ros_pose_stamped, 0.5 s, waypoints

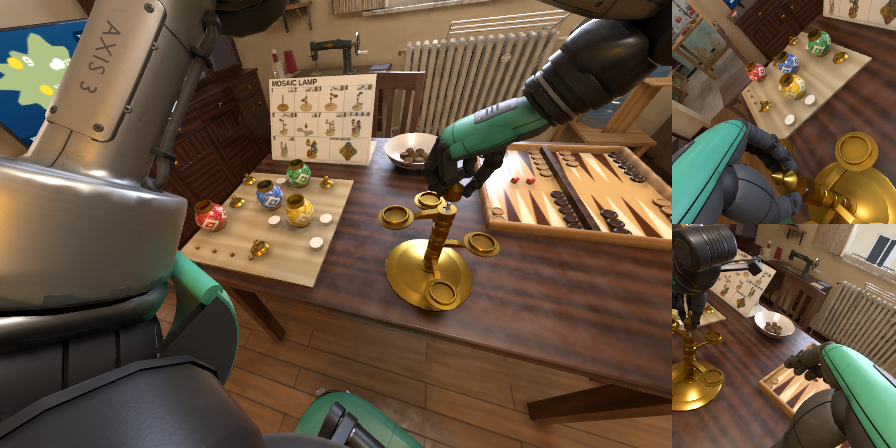R 512 -229 346, -10 37 -92, 73 66 19, 96, tips 15 -12 123, 21 106 124, 4 106 125, -13 107 122, -28 104 102. L 478 82 244, 0 0 -100, 17 -99 0, 18, tips 15 -29 124, 24 -62 126, 6 -63 125, -10 -43 56, -22 -42 51. Base. Head 35 37. Camera 154 50 476, 52 46 -72, 57 -81 -11
right_pose: {position: {x: 0.5121, y: -0.2286, z: 0.3462}, orientation: {x: -0.385, y: -0.902, z: -0.154, w: 0.120}}
right_gripper: {position: 0.0960}
right_thumb: {thumb_x: 0.0150, thumb_y: -0.0120, thumb_z: 0.1231}
right_index: {index_x: 0.0211, index_y: 0.1056, index_z: 0.1242}
right_middle: {middle_x: 0.0040, middle_y: 0.1062, middle_z: 0.1253}
right_ring: {ring_x: -0.0125, ring_y: 0.1067, ring_z: 0.1216}
right_little: {little_x: -0.0281, little_y: 0.1044, little_z: 0.1022}
left_pose: {position: {x: 0.4784, y: 0.0820, z: 0.2441}, orientation: {x: 0.996, y: 0.086, z: -0.001, w: 0.001}}
left_gripper: {position: 0.0181}
left_thumb: {thumb_x: 0.0148, thumb_y: -0.0293, thumb_z: 0.1243}
left_index: {index_x: 0.0240, index_y: -0.0618, index_z: 0.1256}
left_middle: {middle_x: 0.0062, middle_y: -0.0630, middle_z: 0.1255}
left_ring: {ring_x: -0.0099, ring_y: -0.0431, ring_z: 0.0557}
left_little: {little_x: -0.0219, little_y: -0.0421, little_z: 0.0508}
base: {forward: 0.0000, left: 0.0000, turn_left: 0.000}
head: {pan: 0.620, tilt: 0.647}

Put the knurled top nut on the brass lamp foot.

right_pose: {position: {x: 0.5117, y: -0.2286, z: 0.3464}, orientation: {x: -0.385, y: -0.902, z: -0.154, w: 0.120}}
right_thumb: {thumb_x: 0.0149, thumb_y: -0.0119, thumb_z: 0.1231}
left_pose: {position: {x: 0.4787, y: 0.0821, z: 0.2388}, orientation: {x: 0.996, y: 0.085, z: 0.000, w: 0.003}}
left_gripper: {position: 0.0035}
left_thumb: {thumb_x: 0.0162, thumb_y: -0.0463, thumb_z: 0.1190}
left_index: {index_x: 0.0220, index_y: -0.0532, index_z: 0.1232}
left_middle: {middle_x: 0.0059, middle_y: -0.0542, middle_z: 0.1221}
left_ring: {ring_x: -0.0101, ring_y: -0.0424, ring_z: 0.0559}
left_little: {little_x: -0.0214, little_y: -0.0416, little_z: 0.0512}
base: {forward: 0.0001, left: -0.0001, turn_left: 0.000}
